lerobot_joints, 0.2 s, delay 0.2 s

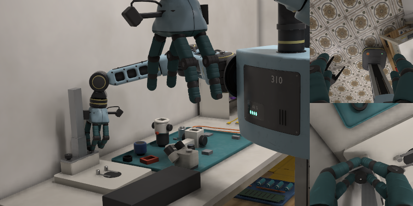R joints 80 106 -93 81 98 -71 -117, 312 -663 83, 14 0 -99, -1 100 0, 0, tips 18 -7 128, 19 6 127, -19 16 131, -19 -19 131. L joints 132 34 -102 66 -63 115 -56, 495 237 430, 0 0 -100, 0 -100 0, 112, tips 19 66 131, 19 -66 131, -19 -66 131, -19 66 131. Torso joints 625. Base. Camera 887 901 567, -45 -87 -20, -88 47 -5
{"right_j1.pos": 80.5, "right_j2.pos": 106.1, "right_j3.pos": -92.6, "right_j4.pos": 81.1, "right_j5.pos": 98.0, "right_j6.pos": -71.4, "right_j7.pos": -117.1, "right_grip.pos": 0, "right_thumb_x.pos": 18.5, "right_thumb_y.pos": -7.3, "right_thumb_z.pos": 127.9, "right_index_x.pos": 18.6, "right_index_y.pos": 6.1, "right_index_z.pos": 127.0, "right_middle_x.pos": -18.6, "right_middle_y.pos": 16.2, "right_middle_z.pos": 130.7, "right_ring_x.pos": -18.6, "right_ring_y.pos": -18.6, "right_ring_z.pos": 131.4, "left_j1.pos": 132.1, "left_j2.pos": 34.3, "left_j3.pos": -102.3, "left_j4.pos": 65.7, "left_j5.pos": -62.5, "left_j6.pos": 114.9, "left_j7.pos": -56.3, "left_grip.pos": 100, "left_thumb_x.pos": 18.6, "left_thumb_y.pos": 66.1, "left_thumb_z.pos": 131.0, "left_index_x.pos": 18.6, "left_index_y.pos": -66.1, "left_index_z.pos": 131.0, "left_middle_x.pos": -18.6, "left_middle_y.pos": -66.1, "left_middle_z.pos": 131.0, "left_ring_x.pos": -18.6, "left_ring_y.pos": 66.1, "left_ring_z.pos": 131.0, "t1.pos": 625.2, "forward.pos": 0.0, "left.pos": 0.0, "turn_left.pos": 0.0}

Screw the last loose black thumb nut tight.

{"right_j1.pos": 78.8, "right_j2.pos": 108.1, "right_j3.pos": -91.5, "right_j4.pos": 86.6, "right_j5.pos": 94.6, "right_j6.pos": -69.6, "right_j7.pos": -90.4, "right_grip.pos": 0, "right_thumb_x.pos": 18.5, "right_thumb_y.pos": -8.3, "right_thumb_z.pos": 128.0, "right_index_x.pos": 18.6, "right_index_y.pos": 6.9, "right_index_z.pos": 127.9, "right_middle_x.pos": -18.6, "right_middle_y.pos": 3.8, "right_middle_z.pos": 126.3, "right_ring_x.pos": -18.6, "right_ring_y.pos": -3.6, "right_ring_z.pos": 126.4, "left_j1.pos": 132.2, "left_j2.pos": 34.4, "left_j3.pos": -102.3, "left_j4.pos": 65.9, "left_j5.pos": -62.5, "left_j6.pos": 114.9, "left_j7.pos": -56.2, "left_grip.pos": 100, "left_thumb_x.pos": 18.6, "left_thumb_y.pos": 66.1, "left_thumb_z.pos": 131.0, "left_index_x.pos": 18.6, "left_index_y.pos": -66.1, "left_index_z.pos": 131.0, "left_middle_x.pos": -18.6, "left_middle_y.pos": -66.1, "left_middle_z.pos": 131.0, "left_ring_x.pos": -18.6, "left_ring_y.pos": 66.1, "left_ring_z.pos": 131.0, "t1.pos": 625.2, "forward.pos": 0.0, "left.pos": 0.1, "turn_left.pos": 0.0}
